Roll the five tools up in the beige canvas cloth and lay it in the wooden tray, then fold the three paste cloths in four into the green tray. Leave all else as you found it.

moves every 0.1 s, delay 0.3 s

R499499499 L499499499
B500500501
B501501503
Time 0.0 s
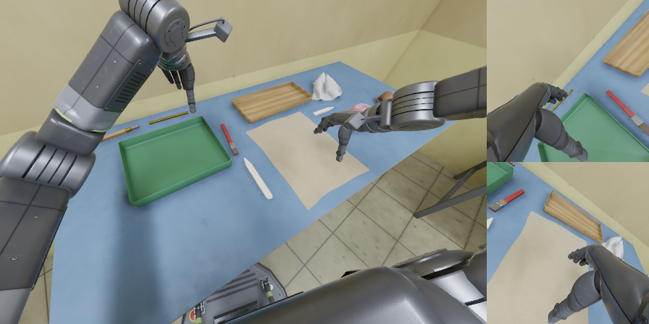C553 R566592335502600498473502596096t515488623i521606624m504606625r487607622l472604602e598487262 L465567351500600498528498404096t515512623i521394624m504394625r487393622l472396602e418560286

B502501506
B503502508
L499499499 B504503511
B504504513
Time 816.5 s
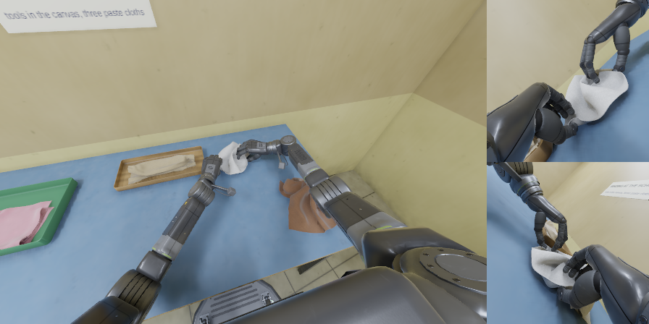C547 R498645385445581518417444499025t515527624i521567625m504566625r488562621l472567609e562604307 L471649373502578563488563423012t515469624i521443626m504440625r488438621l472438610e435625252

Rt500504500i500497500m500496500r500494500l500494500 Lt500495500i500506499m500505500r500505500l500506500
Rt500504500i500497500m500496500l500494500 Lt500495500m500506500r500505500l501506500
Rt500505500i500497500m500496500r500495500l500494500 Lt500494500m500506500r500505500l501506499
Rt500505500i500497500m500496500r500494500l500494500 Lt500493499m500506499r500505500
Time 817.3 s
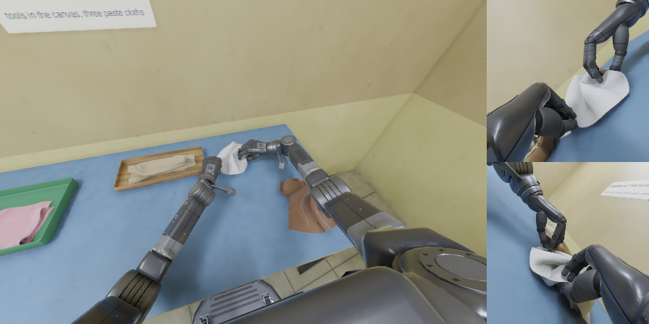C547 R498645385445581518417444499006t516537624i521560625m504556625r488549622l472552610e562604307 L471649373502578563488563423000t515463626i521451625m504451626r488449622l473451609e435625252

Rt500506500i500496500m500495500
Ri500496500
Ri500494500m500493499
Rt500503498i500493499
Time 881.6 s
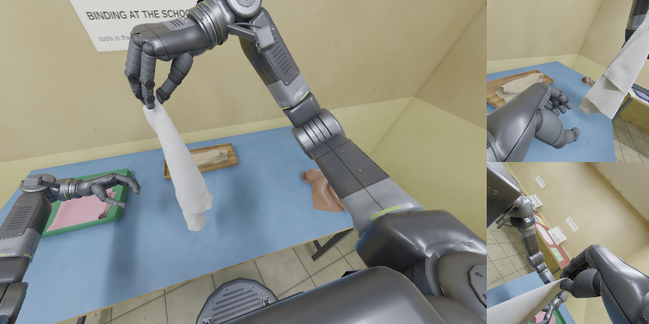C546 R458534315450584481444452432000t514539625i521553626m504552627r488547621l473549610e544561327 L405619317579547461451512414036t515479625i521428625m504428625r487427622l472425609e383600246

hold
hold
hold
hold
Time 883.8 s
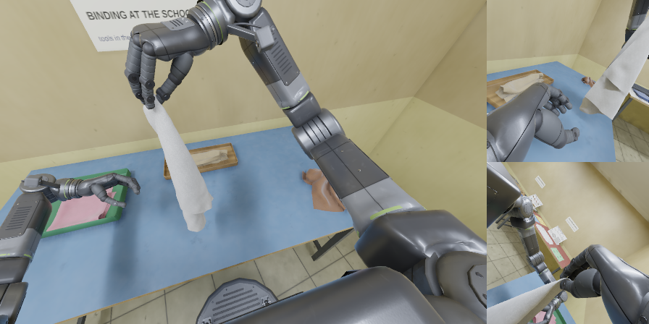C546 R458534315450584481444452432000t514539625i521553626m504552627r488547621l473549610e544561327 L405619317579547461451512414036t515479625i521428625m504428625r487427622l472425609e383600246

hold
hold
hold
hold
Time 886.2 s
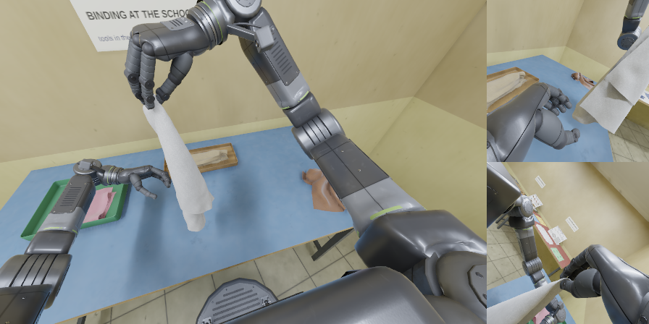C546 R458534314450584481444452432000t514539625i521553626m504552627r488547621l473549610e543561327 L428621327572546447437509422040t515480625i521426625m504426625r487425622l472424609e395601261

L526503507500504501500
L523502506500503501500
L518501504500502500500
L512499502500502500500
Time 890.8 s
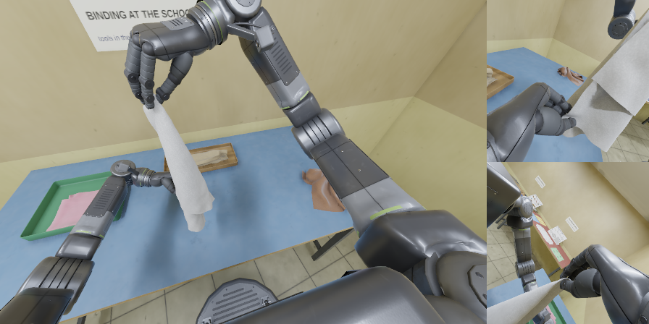C546 R458534315450584481444452432000t514539625i521553626m504552627r488547621l473549610e543561327 L451624322565545439429507430000t515460626i521445626m503450627r487453622l472448609e401608259

Lt500485496i499507498m501505497
Lt501479493i499509496m501506496
Lt501478492i499511496m501507496
hold
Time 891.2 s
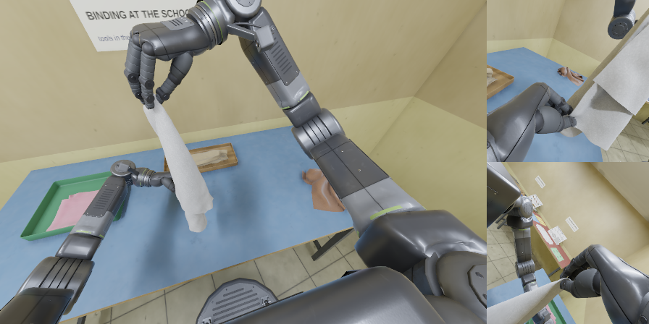C546 R458534315450584481444452432000t514539625i521553626m504552627r488547621l473549610e543561327 L451624322565545439429507430000t515459626i521446627m504451627r487453622l472451609e401608259

hold
hold
hold
hold
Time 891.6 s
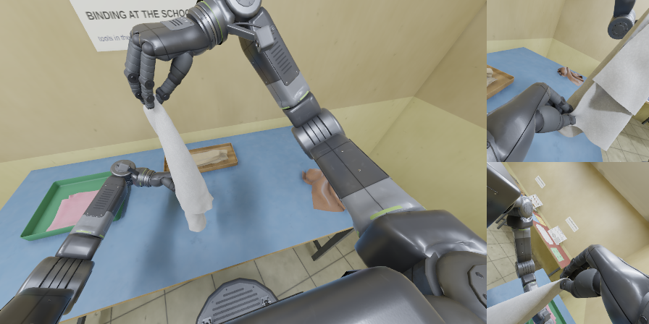C546 R458534315450584481444452432000t514539625i521553626m504552627r488547621l473549610e543561327 L451624322565545439429507430000t516457626i522446627m504450627r487453622l472451609e401608259

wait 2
R504501498502500500500 L498496502502499502500
R508503497503501500500 L494492506504499505500
R512506497505501501500 L490488510506498507500
R514508497506501501500 L488487512507498509500
R515510496506501501500 L487486513507497510500
R516510496506501501500 L486485514508497510500
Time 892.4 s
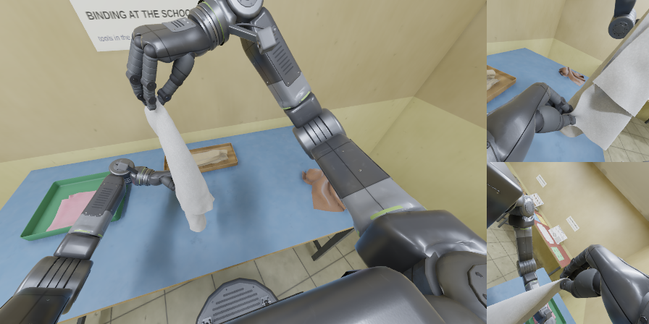C546 R460535314450585484444454432000t514539625i521553626m504552627r488547621l473549610e546563327 L449623324564550441429506429000t516457626i522446627m504450627r487453622l472451609e400606261

R515510496506501501500 L485486513508497510500
R515509496507501501500 L485486513508497509500
R515509495507501501500 L486485513508497510500
R516509496507502501500 L486485514508498510500
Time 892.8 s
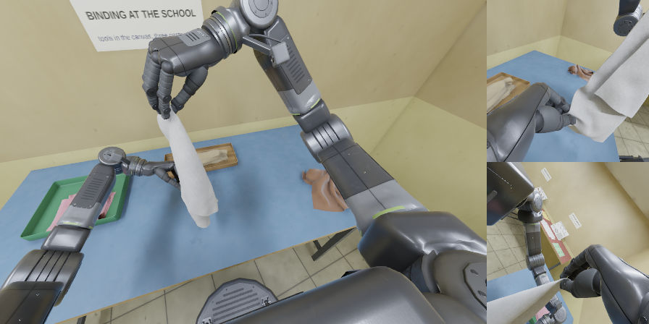C546 R465539313448585492443459429000t514539625i521553626m504552627r488547621l473549610e552566326 L443619330559563449431505427000t516457626i522446627m504450627r487453622l472451609e396601263

R515510496507501500500 L487485513508498510500
R515511497506501500500 L488486512507498510500
R514512497506501500500 L490484511508498510500
R513512496506501501500 L492483510508498510500
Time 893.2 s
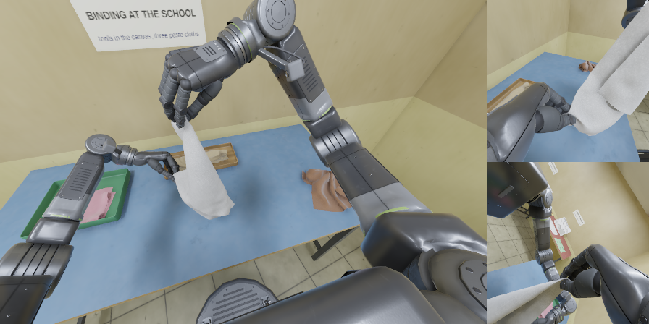C546 R470542313447585500443464426000t514539625i521553626m504552627r488547621l473549610e557568326 L438614335552574457433504426000t516457625i522446627m504451627r487453622l472451609e394596264

R512513496507501501500 L495483508508498510500
R512513495507501501500 L496483507507498510500
R512514496506500500500 L497483507507499510500
R511514496506500500500 L497483507507499510500
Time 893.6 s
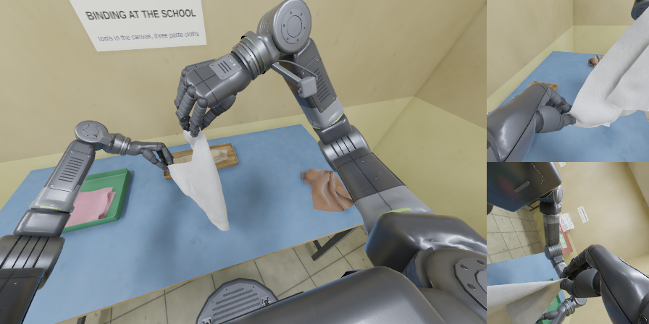C546 R476548312446584509442471424000t514539625i521553626m504552627r488547621l473549610e564573324 L433609341541585468435503424000t516456625i522446627m504451627r487453622l472451609e391590266

R510514497506500501500 L498483507507499510500
R509515497506501501500 L498483507508499510500
R509515497506500501500 L498483507508499510500
R509515496506500500500 L498483507508499511500
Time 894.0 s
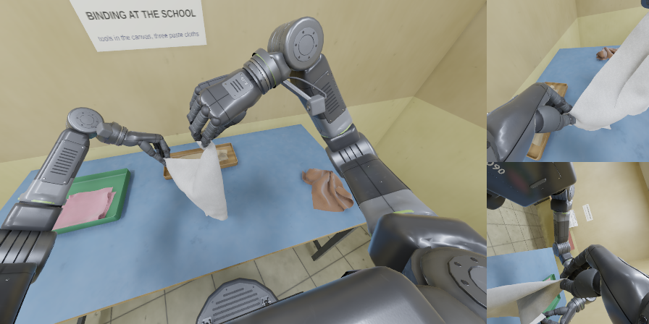C546 R479553311446583516441476423000t514539625i521553626m504552627r488547621l473549610e569576322 L431604344531592476436501423000t516456625i522446627m504451626r487453622l472451609e390587268

R509515496506500500500 L498483507507498511500
R509516496506501501500 L498483507507498510500
R510516497506501501500 L498484506507499510500e497487503
R510515497506500501500 L498484506508499510500
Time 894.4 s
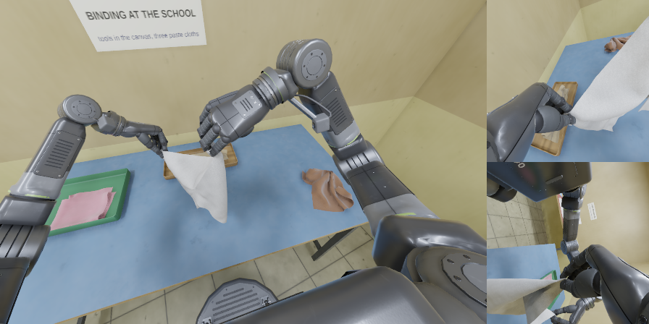C546 R483560310445580524441483421000t514539625i521553626m504552627r488547621l473549610e575581319 L429597348516598488437500422000t516456625i522445627m504451626r487453622l472451609e389582270

R509515496506500500500 L497483506508499510500
R508516496506500500500 L498484506507499510500
R507516496507501501500 L497484507507499510500
R507515497507501501500 L498484507507499511500
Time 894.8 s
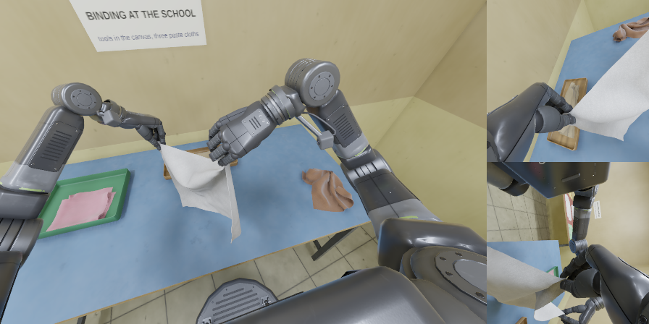C546 R487567310444577530441489420000t514539625i521553626m504552627r488547621l473549610e581585314 L427591352502600498439500421000t516456625i522445627m504451626r487453622l472451609e388577271

R508515497506500501500e518506487 L497483507508499511500
R509515497506500500500e518505487 L498483507507499510500
R508514496505500500500 L498485506507499509500
R506511497505500500500 L498487506506499508500
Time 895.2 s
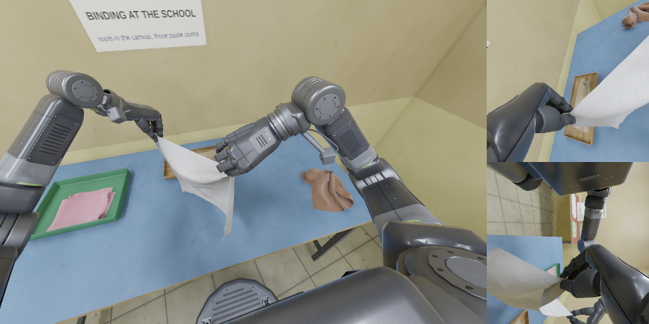C546 R489573309444574538440495420000t514539625i521553626m504553627r488547621l473549610e587588310 L426585355488599507440499420000t516456625i522445627m504451626r487453622l472451609e388573273

R504508498 L498491504504499506500
R502505498502501500500 L499494502503499504500
R501502499 L499497500
R501500499501500500500
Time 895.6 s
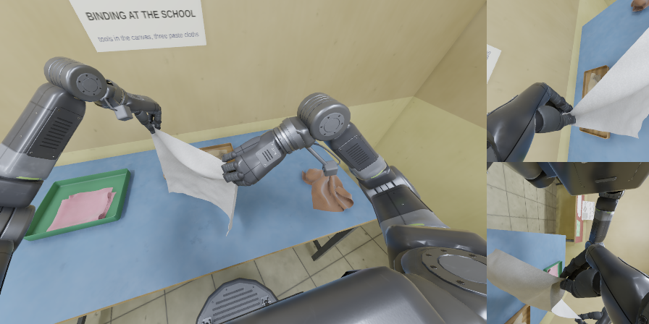C546 R492579309444571542440500420000t514539625i521553626m504553627r488547621l473549610e591590306 L424580358477596515441499419000t516456625i522445627m504451626r487453622l472451609e388570274

hold
hold
hold
hold
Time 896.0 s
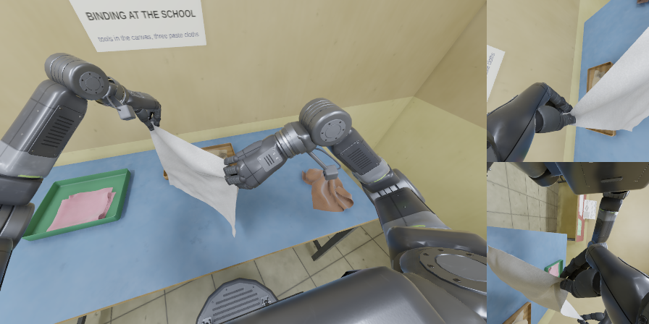C546 R493580309444570544440502420000t514539625i521553626m504553627r488547621l473549610e593591305 L424579359474595517442499419000t516456625i522445627m504451626r487453622l472451609e388569274

R499499499
R498499499 L499499498
hold
hold
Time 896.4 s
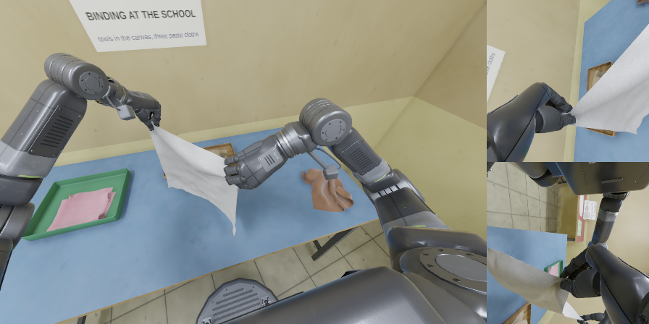C546 R493580309444570544440502420000t514539625i521553626m504553627r488547621l473549610e593591305 L424579359474595517442499419000t516456625i522445627m504451626r487453622l472451609e388569274

L500499499
hold
hold
hold
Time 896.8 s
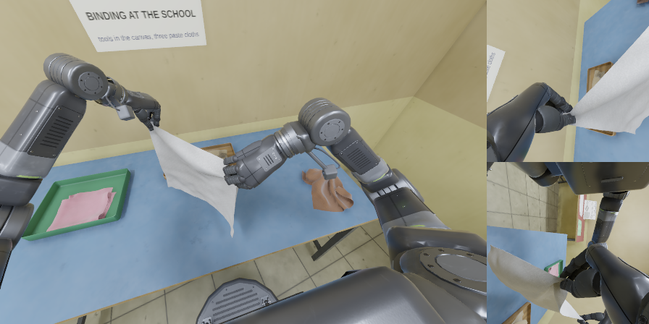C546 R492580309444570544440502420000t514539625i521553626m504553627r488547621l473549610e593591305 L423579359474595517442499419000t516456625i522445627m504451626r487453622l472451609e388570274

hold
hold
hold
hold
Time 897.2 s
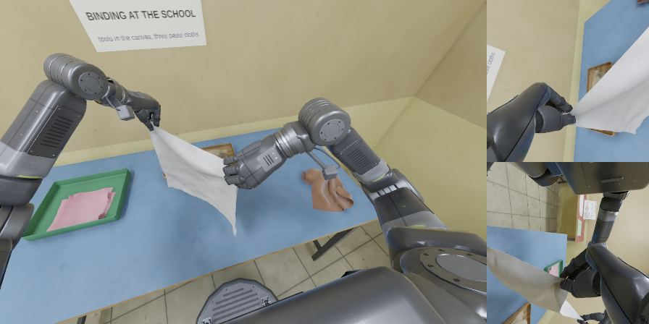C546 R492580309444570544440502420000t514539625i521553626m504553627r488547621l473549610e592591305 L423579359474595517442499419000t516456625i522445627m504451626r487453622l472451609e388570274

hold
hold
hold
hold
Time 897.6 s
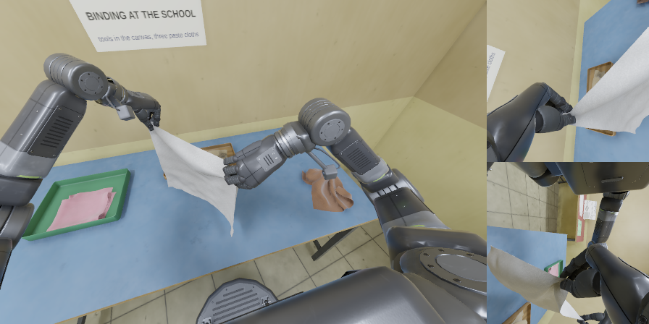C546 R492580309444570544440502420000t514539625i521553626m504553627r488547621l473549610e592591305 L423579359474595517442499419000t516456625i522445627m504451626r487453622l472451609e388570274

hold
hold
hold
hold
hold
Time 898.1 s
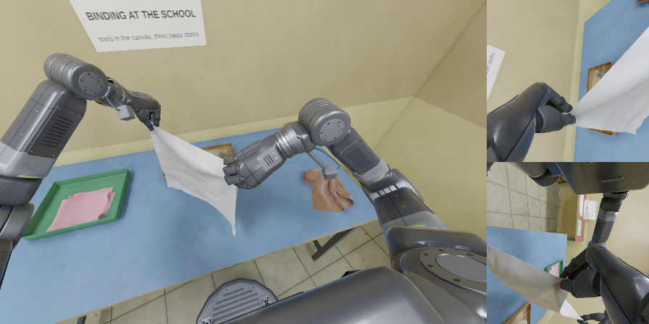C546 R492580309444570544440502420000t514539625i521553626m504553627r488547621l473549610e592591305 L423579359474595517442499419000t516456625i522445627m504451626r487453622l472451609e388570274

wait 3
L501499499
R503501502 L503500503
R507503507 L507501507
R512506512 L511502513
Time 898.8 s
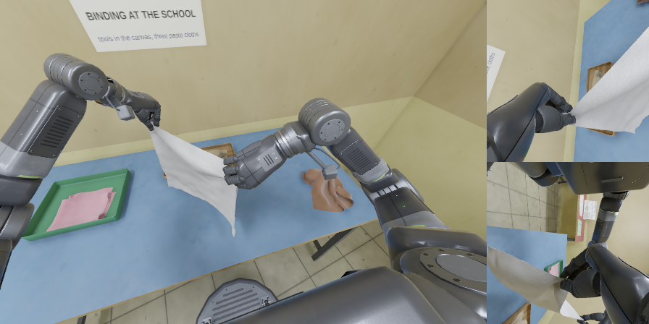C546 R492580309444570544440502420000t514539625i521553626m504553627r488547621l473549610e592591305 L423579359474595517442499419000t516456625i522445627m504451626r487453622l472451609e388570274

R516508515499499499500 L513504516500499500500
R518509517 L515505518
R517508518499499499500 L515506519
R516508518500499499500 L515505519501499500500
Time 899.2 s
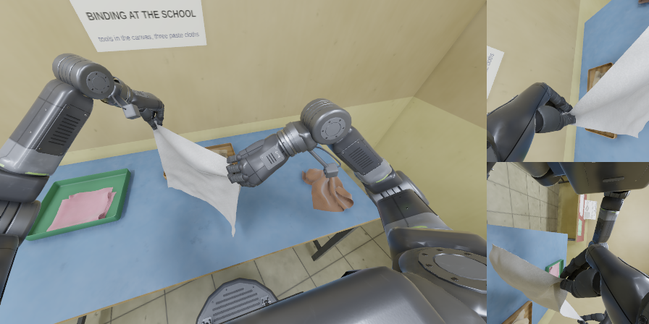C546 R495582312444570544440502420000t514539625i521553626m504553627r488547621l473549610e597591302 L426580363474595517442499419000t516456625i522445627m504451626r487453622l472451609e392569278

R516508518 L514505519
R516509517499500498500 L514505518
R516509517499500498500 L514505518500499500500
R515509517 L512507516
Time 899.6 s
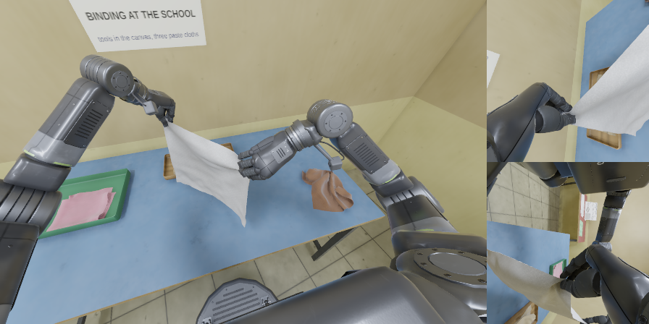C546 R502586320444571542441501419000t514539625i521553626m504553627r488547621l473549610e601591298 L432583371474595516443499418000t516456625i522445627m504451626r487453622l472451609e399568283

R514510516500499499500 L509510513
R511514512 L505517508
R508518508 L502521503
R504521504500500499500 L497521497501499500500
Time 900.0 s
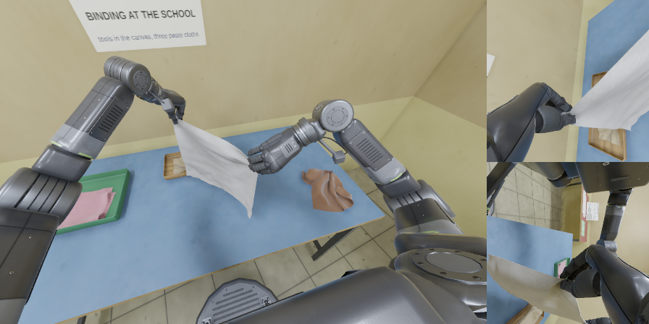C546 R508590327445573541442501419000t514539625i521553626m504553627r488547621l473549610e603591295 L437586378474595516444498417000t516456625i522445627m504451626r487453622l472451609e406567287

R500521500 L495518492502499499500
R495519493501500499500 L491515486502500499500
R491517486502500498500 L488513482502500499500
R488514481503500498500 L486511480502500499500
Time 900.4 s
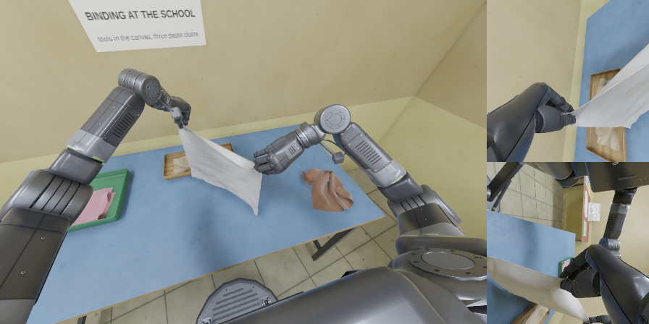C546 R512597330445573540442502418000t514539625i521553626m504553627r488547621l473549610e604593292 L438594379473595516445499417000t516456625i522445627m504451626r487453622l472451609e405572286

R487512480503500498500 L487511480502500498500
R487512479503500498500 L487512481
R487513479502500498500 L488512481501500499500
R486514479502500499500 L488513482501500499500e482509481
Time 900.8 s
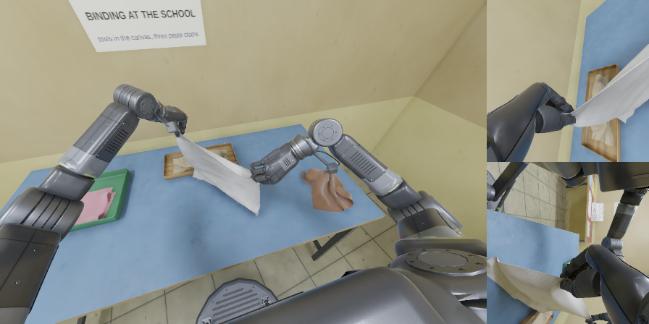C546 R509604326446573542442504418000t514539625i521553626m504553627r488547621l473549610e605595290 L435599374475595519445501417000t516456625i522445627m504451626r487453622l472451609e400577281

R487514480501500499500 L488513482
R487512481501500499500 L487514482
R488513480501500499500 L488514482
R488514480 L488515482501500499500
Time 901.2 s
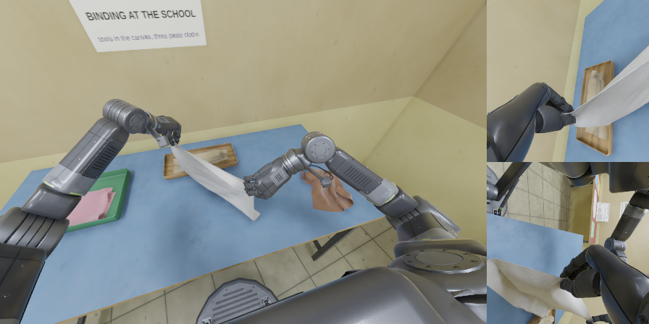C546 R503610318448573545443509419000t514539625i521553626m504553627r488547621l473549610e604599288 L430604366476595521445505417000t516456625i522445627m504451626r487453622l472451609e391583272

R488515481501500500500 L488514482
R489514481 L487514482
R489514482501500499500 L487514482
R489514481 L487515482501500500500
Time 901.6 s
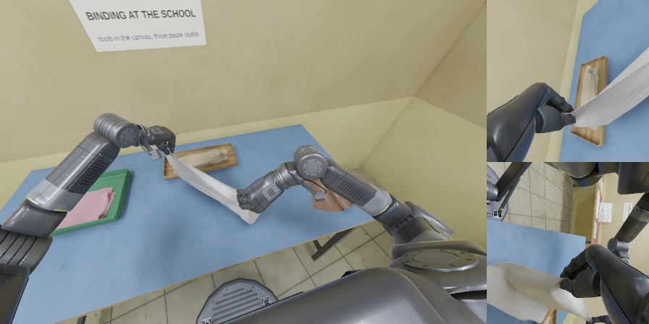C546 R498616311449573545443510419000t514539625i521553626m504553627r488547621l473549610e602603286 L425611360477595521445505417000t516456625i522445627m504451626r487453622l472451609e386587264

R488514481501500499500 L488514482
R488515481 L488514482
R487515481500500499500 L488513483
R488515481499500498500 L488514483
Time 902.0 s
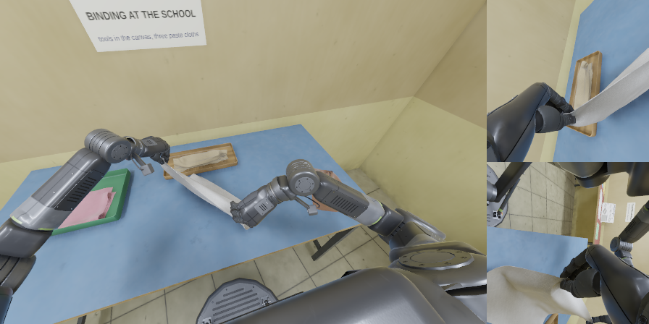C546 R494622304450573546443512419000t514539625i521553626m504553627r488547621l473549610e599607284 L420617353477595522445506417000t516456625i522445627m504451626r487453622l472451609e382590256

R488514481498500497500 L488514482
R489513482498500497500 L488514482
R489513482498500497500 L488513482
R489513482498501497500 L489513482
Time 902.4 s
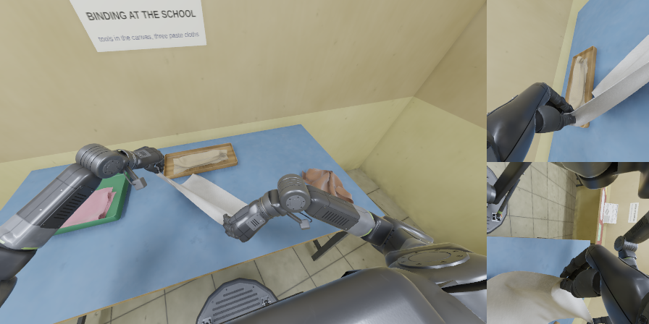C546 R489628297451574546443512419000t514539625i521553626m504553627r488547621l473549610e595612281 L415623347477595523445507417000t516456625i522445627m504451626r487453622l472451609e378591248

R489513482498501497500 L489513483
R490512484 L491512485
R491511486499500498500 L492510487
R494508490499500499500 L494507491
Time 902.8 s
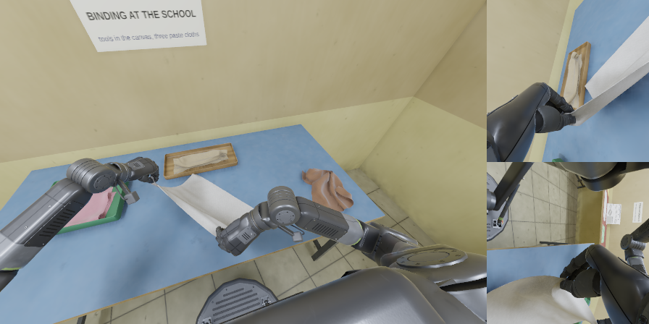C546 R485633291454577544443513419000t514539625i521553626m504553627r488547621l473549610e590616280 L411627340477595523445507417000t516456625i522445627m504451626r487453622l472451609e375592241

R496505493499500499500 L496505494
R499502496 L499502497
hold
hold
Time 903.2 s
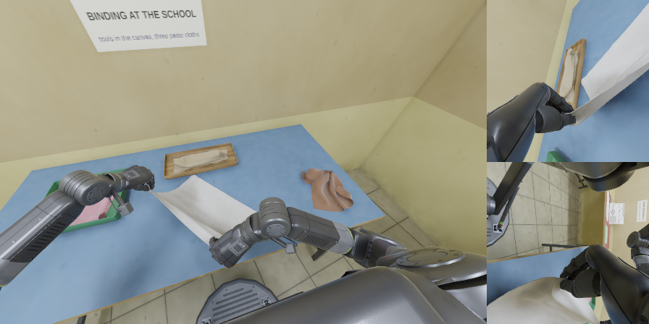C546 R481638286456579543443513419000t514539625i521553626m504553627r488547621l473549610e586620278 L408632335478595523445507417000t516456625i522445627m504451626r487453622l472451609e373591235

hold
hold
hold
R501500501 L501499502
hold
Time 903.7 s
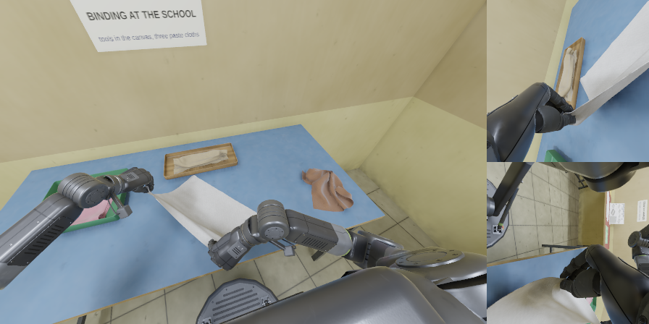C546 R481639285457579543443513419000t514539625i521553626m504553627r488547621l473549610e586621277 L407633335477595523445507417000t516456625i522445627m504451626r487453622l472451609e373591234

hold
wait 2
R503500502498500501500 L503500503498500501500
R505500505496500502500 L506502507497500502500
R508501509495500503500 L510503512495500504500
